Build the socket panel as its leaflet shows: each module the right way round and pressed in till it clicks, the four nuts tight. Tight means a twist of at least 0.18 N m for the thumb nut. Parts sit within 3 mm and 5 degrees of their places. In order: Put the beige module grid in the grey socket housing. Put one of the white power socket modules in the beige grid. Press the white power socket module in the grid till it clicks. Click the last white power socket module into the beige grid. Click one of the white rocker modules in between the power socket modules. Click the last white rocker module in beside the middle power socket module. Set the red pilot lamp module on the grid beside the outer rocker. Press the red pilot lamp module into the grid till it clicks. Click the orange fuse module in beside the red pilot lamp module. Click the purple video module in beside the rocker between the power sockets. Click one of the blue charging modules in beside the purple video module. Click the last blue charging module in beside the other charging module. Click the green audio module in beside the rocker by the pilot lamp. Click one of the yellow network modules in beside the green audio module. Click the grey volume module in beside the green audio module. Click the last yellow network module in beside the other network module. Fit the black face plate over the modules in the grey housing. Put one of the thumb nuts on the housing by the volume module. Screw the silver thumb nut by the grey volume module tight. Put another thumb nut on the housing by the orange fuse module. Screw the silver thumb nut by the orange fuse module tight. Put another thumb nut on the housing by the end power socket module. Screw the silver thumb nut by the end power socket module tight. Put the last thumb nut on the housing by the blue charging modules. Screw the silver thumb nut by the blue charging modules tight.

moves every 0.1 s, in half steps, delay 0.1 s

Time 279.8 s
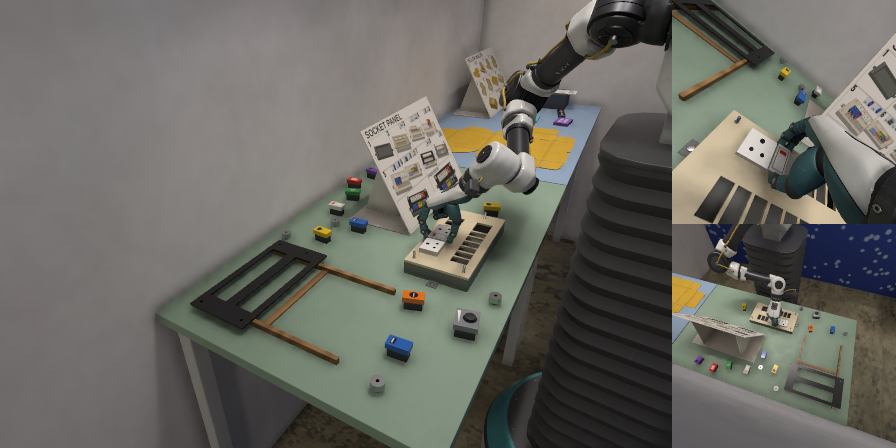C529 R554636476497600496415500553039t516519624i524573625m506573625r490543556l478542551e615568532

R500510498
R500508498
R502508500
R502508500
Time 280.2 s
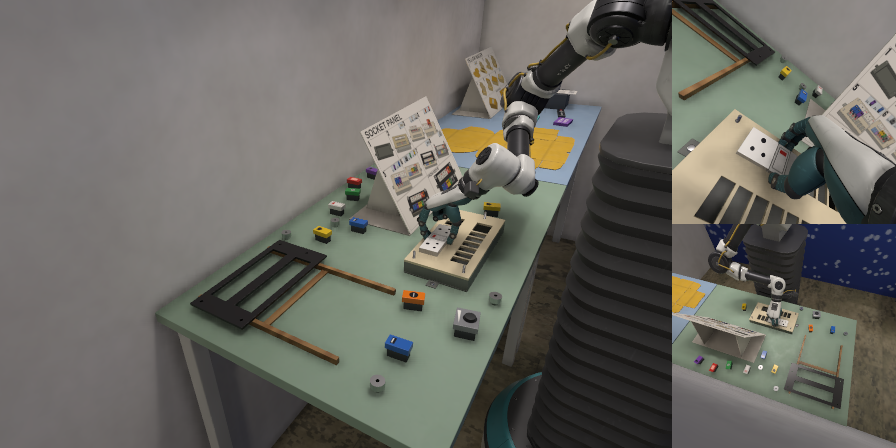C529 R554637476497600496415500553039t516519624i523573625m506572625r490543556l478542551e616569532

R502510500
hold
R502512498
hold
hold
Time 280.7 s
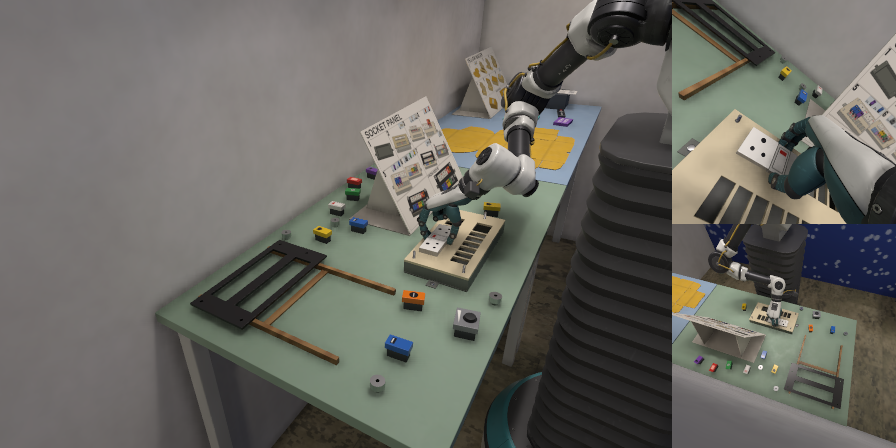C529 R554637476497600496415499553039t516519624i523573625m506572625r490543556l478542551e616569532

R500508500
R500504500
R502502500
R502500500t502531491i499484496
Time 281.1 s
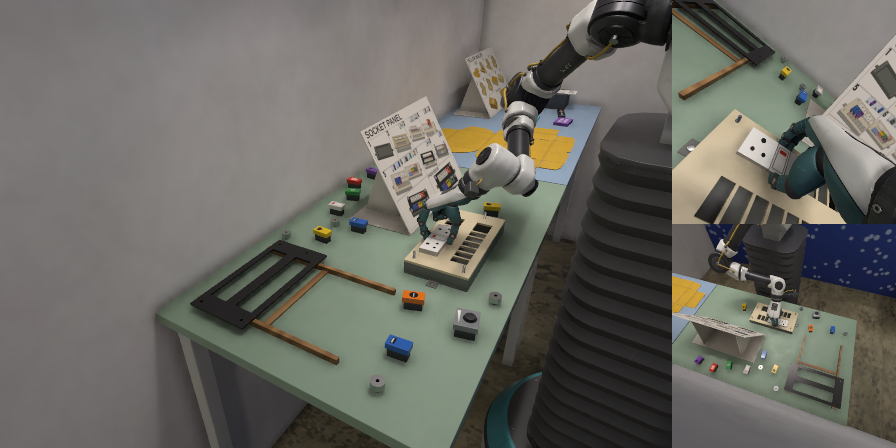C529 R553637476497600496415500553039t516519624i523572625m506572625r490543556l478542551e616569532

hold
R502500498
hold
hold
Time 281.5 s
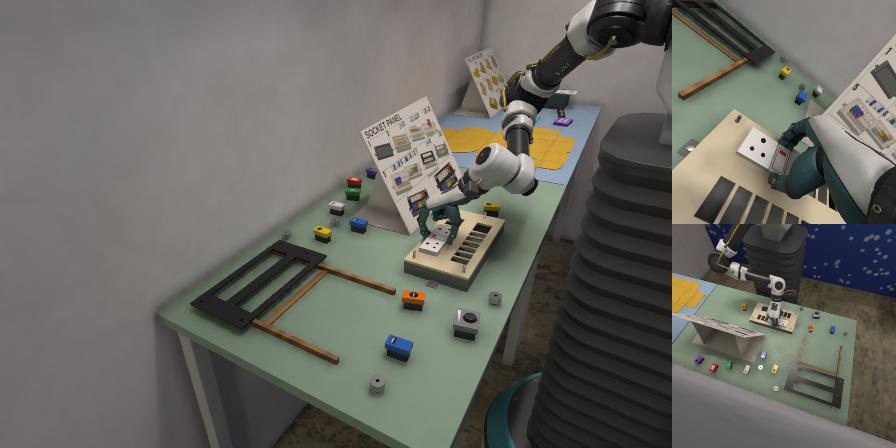C529 R554637476497600496415500553039t516519624i524572625m507572625r490543556l478542551e616568532

Rt501521496i499490498m499490498
Rt500505500i500498500m500498500
Rt500498500i500502500m500501500
R502500498t500497500i500503500m500504500
Rt500494500i500506500m500507500r500499501l500500501
Rt499493500i500508500m500509500r500498504l500498504
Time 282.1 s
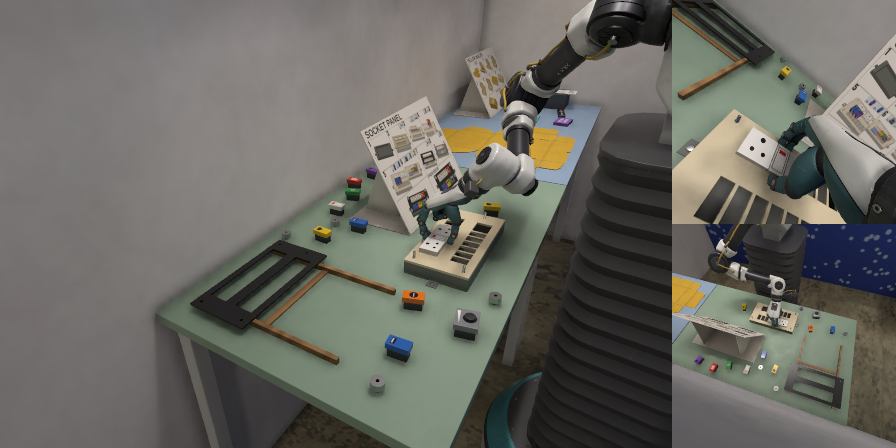C529 R554637476497600496415500553043t516516625i524575626m506574625r490543556l478542551e616569532

Rt499496500i500505500m500510501l500499503
Rt499499500r500499506l500499504
Rt500501500m500506501
Rl501498504
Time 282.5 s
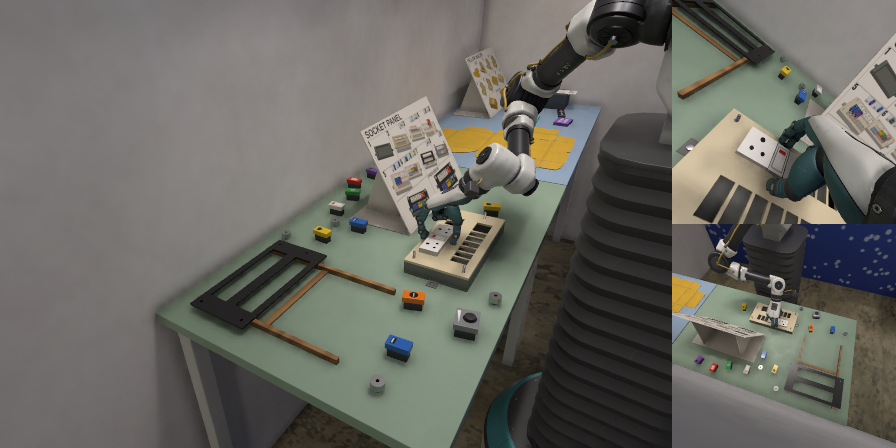C529 R554637476497600496415500553056t515511625i524581626m506582625r490541560l478541554e616569532

Rt500501500r500500502
Rr500500502l501499503
Rm500502501r500500502
Rr500500502
R498492498m500501501
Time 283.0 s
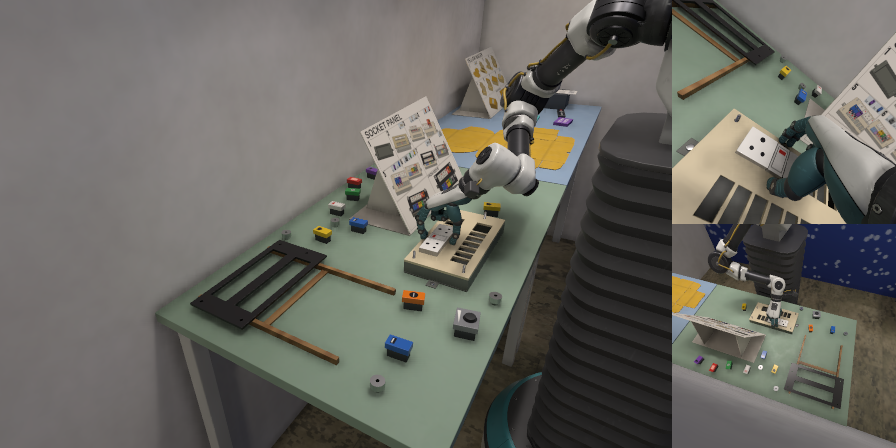C529 R554637476497600496415500553056t515512625i524581626m506584625r490541565l479539559e616569532

R498482498r500499501
R498472498m500498500
R501466496m500497500
R500464498
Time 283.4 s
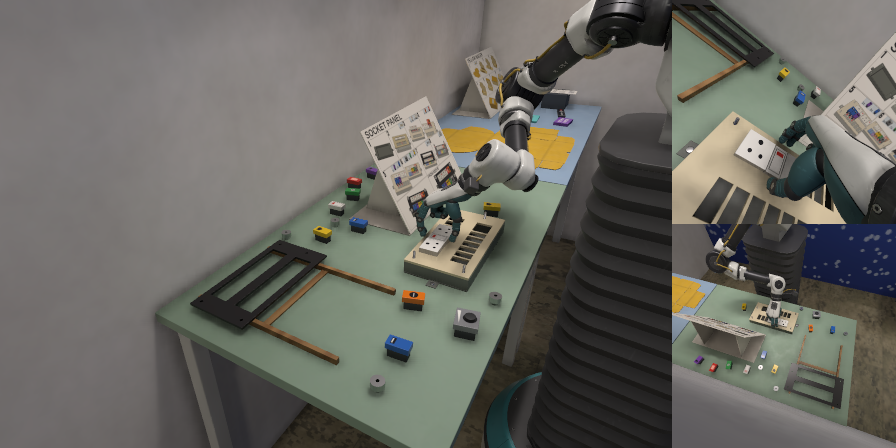C529 R553635476497600496415500553056t515512625i524581626m506585626r490540566l479539559e612565534

R501468496
R501478496
hold
R503496497m500499500
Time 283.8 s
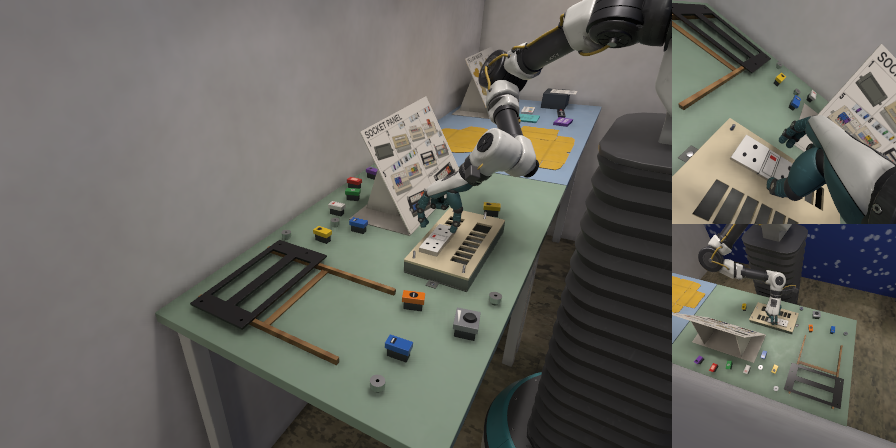C529 R553629477497600496415500553055t515512625i524581626m506582626r490540566l479539559e602555537

hold
hold
B501500498
B505502491
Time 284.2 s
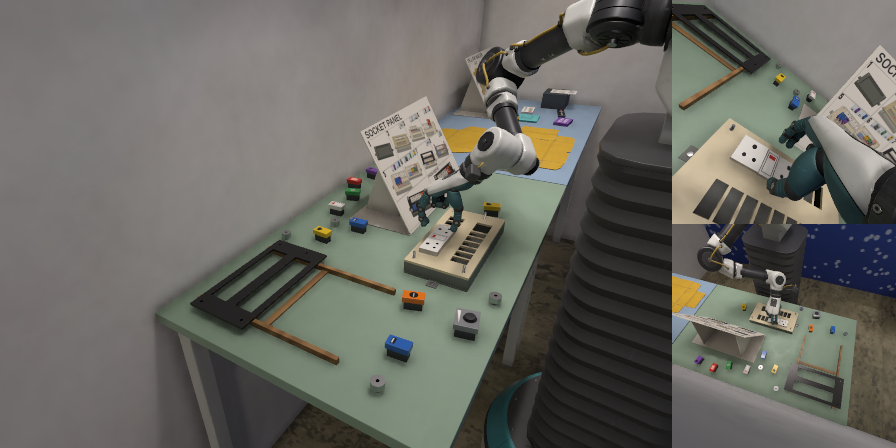C529 R554629477497600496415500553054t515512625i524581626m506581626r490540566l479539559e601554537

B513505478
B522508464
B530510451
B537512440
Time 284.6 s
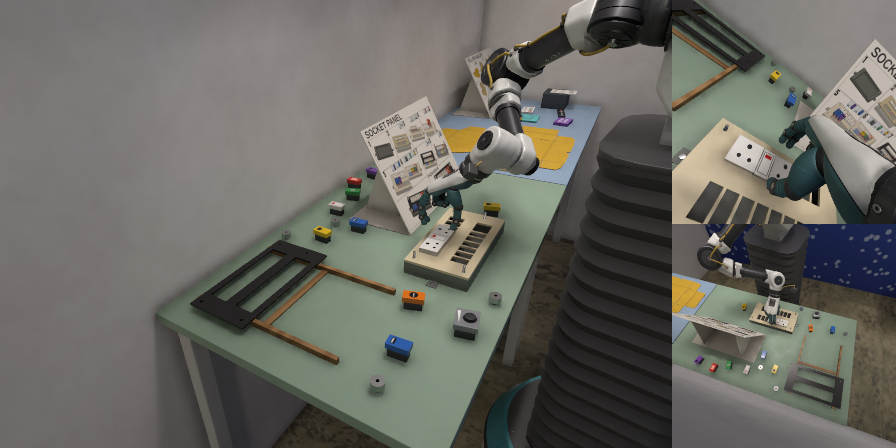C529 R554628479497600496418500558054t515512625i524581626m506581626r490540566l479539559e605555536

B542514431
B546515425
B547514422
B548514421
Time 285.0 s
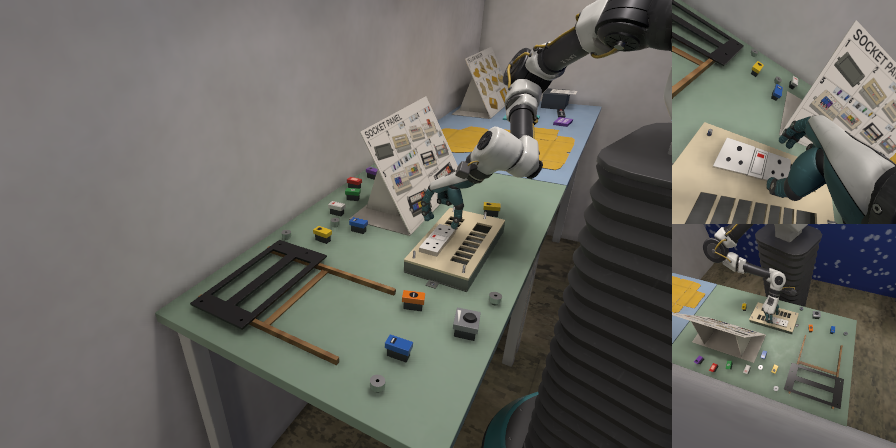C529 R556628482496600497431500572054t515512625i524581626m506581626r490540566l479539559e617555529

B546514424
B541513431
B536512440
B530510450
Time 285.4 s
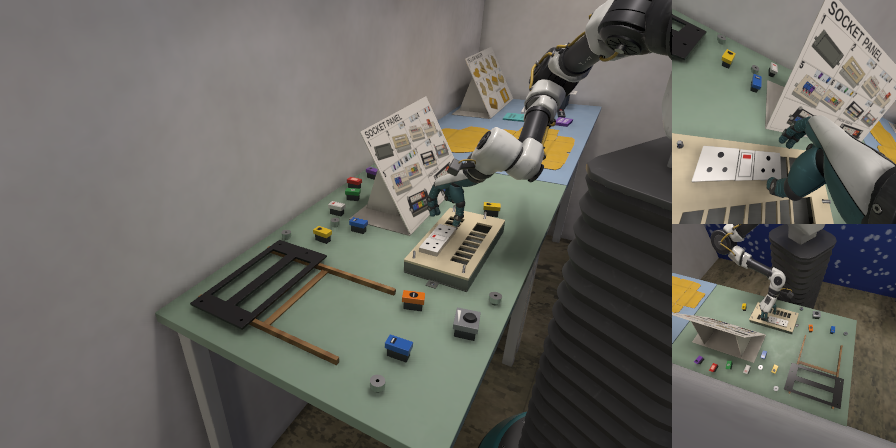C529 R560629486496600498448500585054t515512625i524581626m506581626r490540566l479539559e629554520

B523508463
B514505477
B506502490
hold
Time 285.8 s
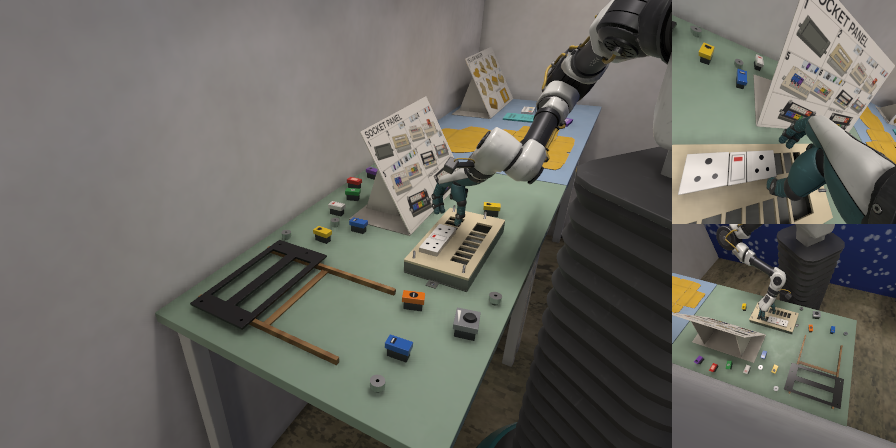C529 R562629488496600498458500591054t515512625i524581626m506581626r490540566l479539559e635554513

hold
hold
hold
hold
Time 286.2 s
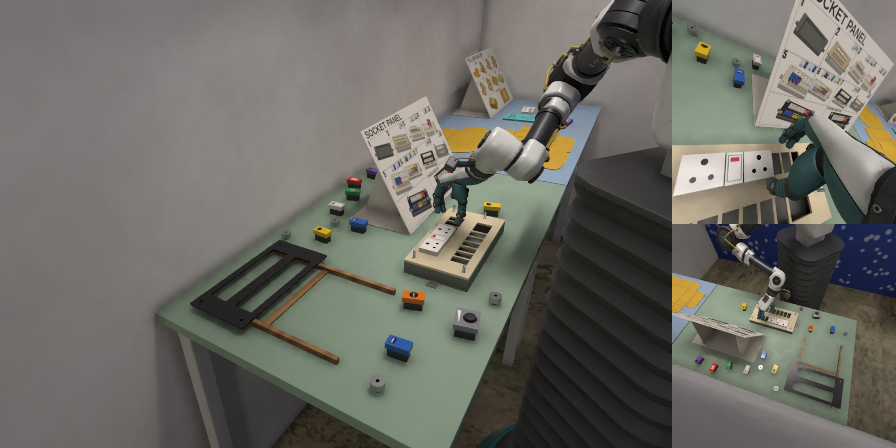C529 R563629489495600498458500591054t515512625i524581626m506581626r490540566l479539559e635554513

hold
hold
hold
Rm500500499
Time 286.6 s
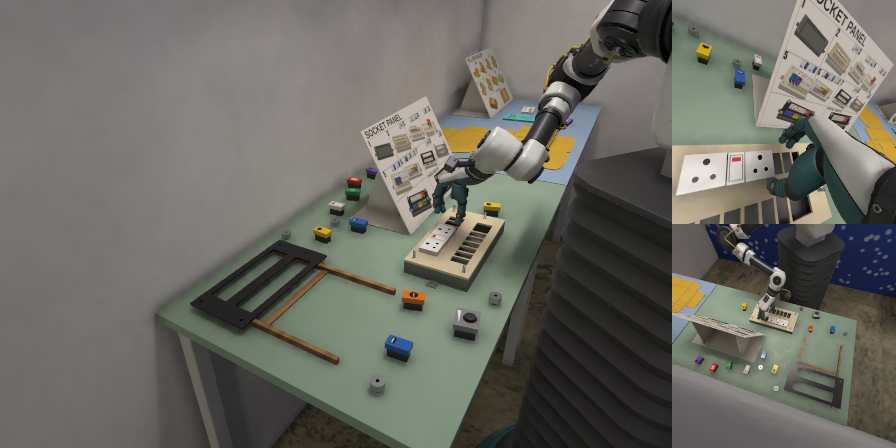C529 R562629488495600498458500591054t515512625i524581626m506581626r490540566l479539559e635554513

Rt500497500i499504500m500494498
Rt500489501i497513501m499481487
Rt500481500i495520500m499468470
Rt500481498i494518498m500470457
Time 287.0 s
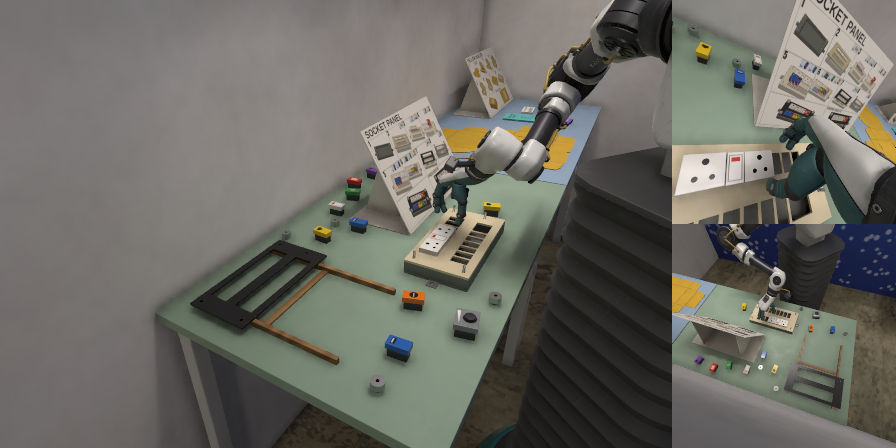C529 R562629488495600498458500591057t515508625i523587626m506573622r490540566l479539559e635554513

Rt500487497i494511497m501483467
hold
Rm500498493
Rm500500495
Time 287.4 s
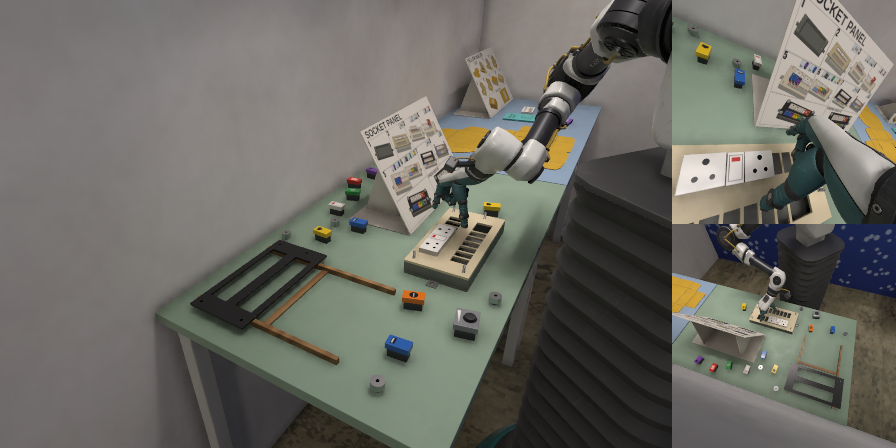C529 R562629488495600498458500591070t515489623i516605624m506544579r490540566l479539559e635554513

Rt500499500
hold
hold
hold
hold
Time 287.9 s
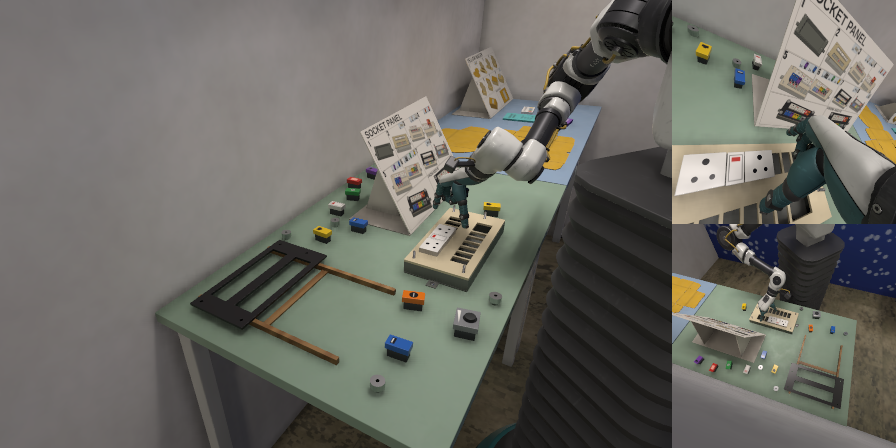C529 R562629488495600498458500591071t515488623i515604624m506544575r490540566l479539559e635554513

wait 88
R486498491503496497500t500512501i500493501
R470498487506490493500t500517501i500488501
R454496486508486490500t500515501i500488501
R446494484509482488500t500507500i500493499
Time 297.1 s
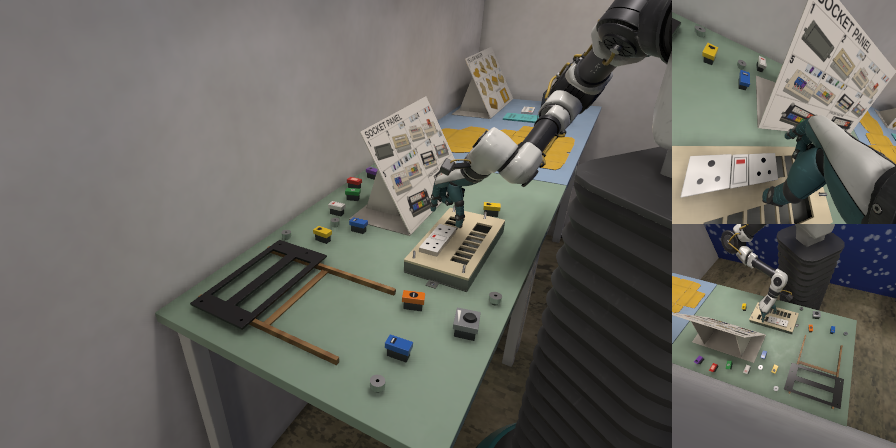C529 R559629487498600500455499589053t515501624i515594627m506544575r490540566l479539559e636560510

R436494482512478484500t500503500i500500499
R431492479512474482500t500511500i500495500m500500499r500500499
R428492476513474480500t500503500i500496500m501500500r500501500
R425492479514474483500t500502500i500498500m500499500r500501500
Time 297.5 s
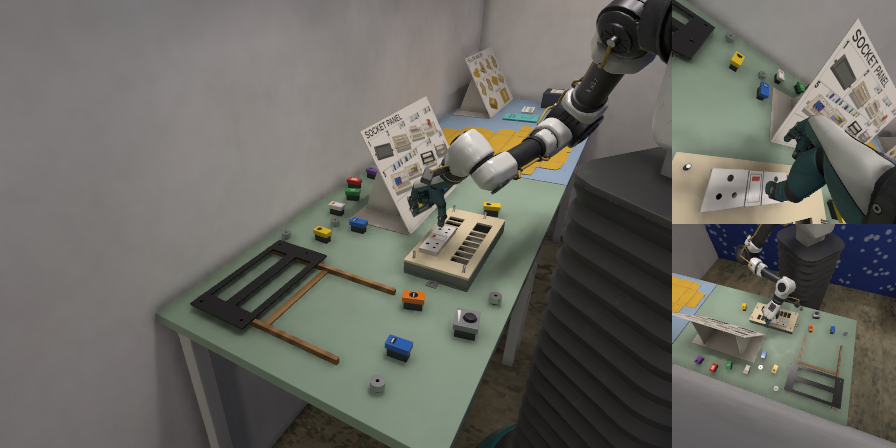C529 R547628485509599507442499581041t515510624i515588626m506544574r490540566l479539559e631576498

R423496495514476483500t501510499i501488499m500500498r500500499l500500499
R420498517516478485500t500499500i500499500m499500500r500499500l500500501
R419498533515480487500t500497500
R422498540517482487500m500500501r500500501l500500501
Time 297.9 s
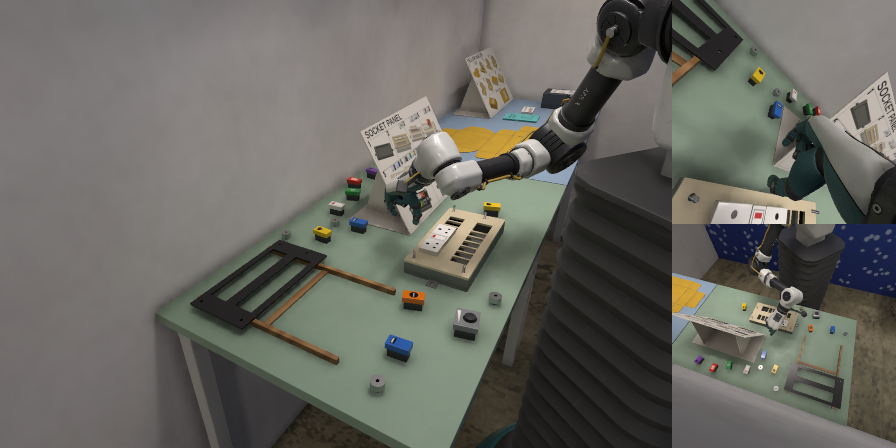C529 R532627486518596519430500571034t515513624i515582625m506544573r490540566l479539559e619587486

R423498540517484487500
R426500539517484489500
R426500539515484489500
R426500539515484489500
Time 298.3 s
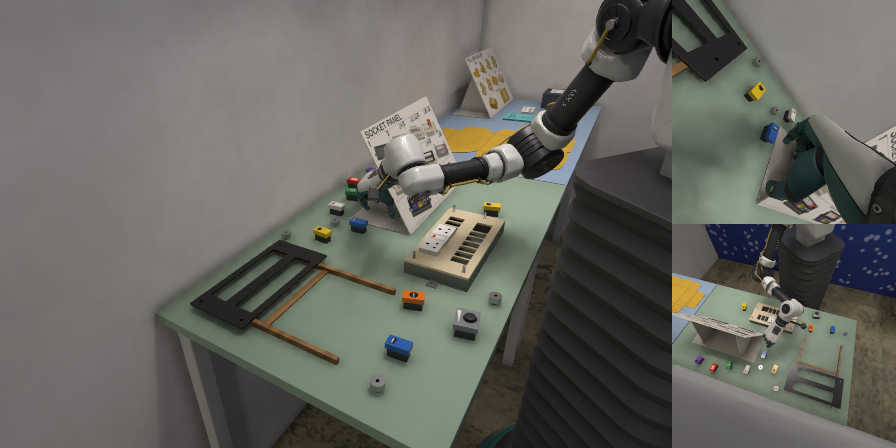C529 R518627495524592531422499563041t515508624i515585626m506544574r490540566l479539560e605588482

R427500541515484489500
R430500546514486491500
R440502558511490494500
R448502568509494496500
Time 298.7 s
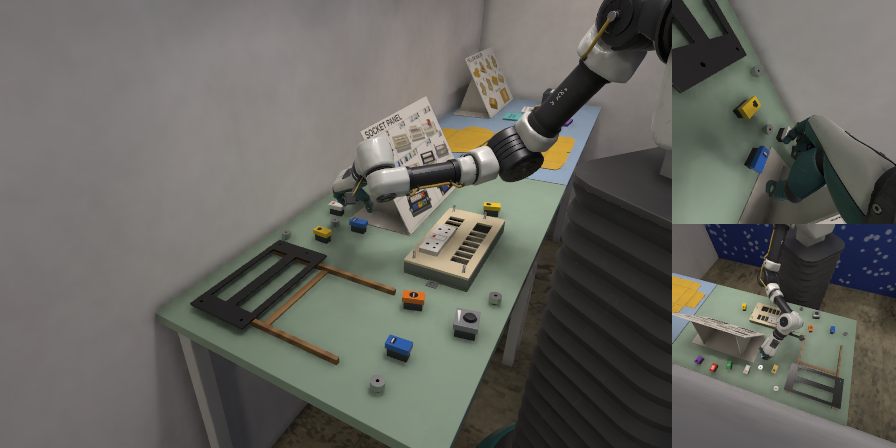C529 R504628504528587541416501555041t515508624i515585626m506544574r490540566l479539560e592587477

R455504574507496497500
R455504572506498499500
R460504569506498499500
R466504562506498499500
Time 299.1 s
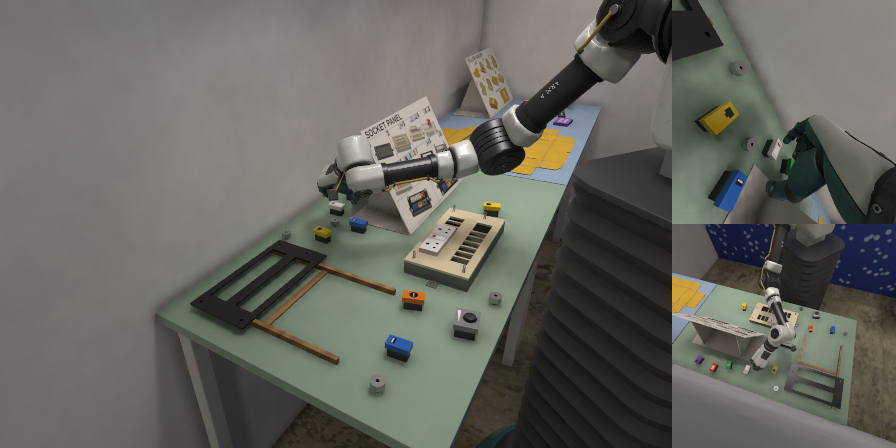C529 R494629519529584546415501553041t515508624i515585626m506544574r490540566l479539560e582583477

R475508556506498499500
R485514550
R497520540
R507522532
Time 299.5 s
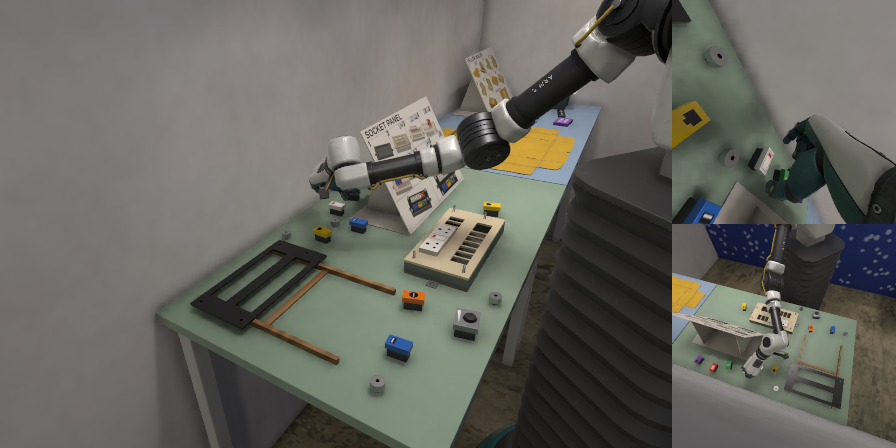C529 R490632529530582548415501552041t515508624i515585626m506544574r490540566l479539560e574578475

R512520521502500500500
R510514512
R505506503
hold
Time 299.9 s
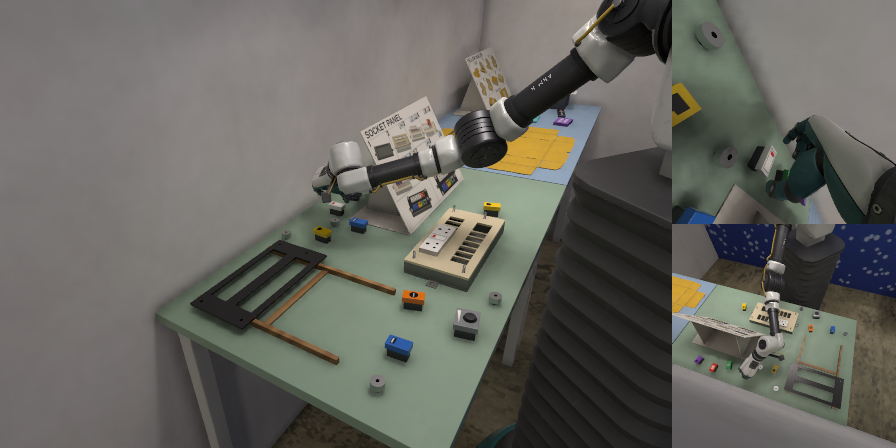C529 R491636534530582549415500552041t515508624i515585626m506544574r490540566l479539560e572577475

R504496499
hold
hold
hold
